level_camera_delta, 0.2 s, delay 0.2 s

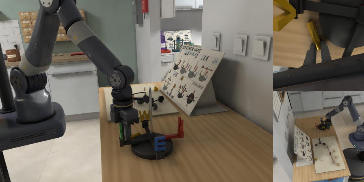R -57 387 674, 0 100 0, 57 0 -82, 14. Base. Camera 399, -2 30 95, 100 5 0

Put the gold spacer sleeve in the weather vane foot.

R486489527500491500486 B500500500
